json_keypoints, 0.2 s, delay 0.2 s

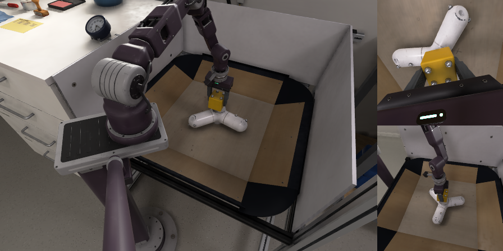R 490 277 135, 9 9 -99, -71 71 0, 65. Camera 134 -385 785, 21 63 -74, 95 -31 0
{"arm": {"points": [479.4, 266.3, 253.7, 519.8, 247.3, 134.5, 460.1, 307.2, 134.7]}}

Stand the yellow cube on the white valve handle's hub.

{"arm": {"points": [491.0, 266.7, 249.5, 528.1, 252.8, 130.7, 477.5, 303.6, 130.5]}}
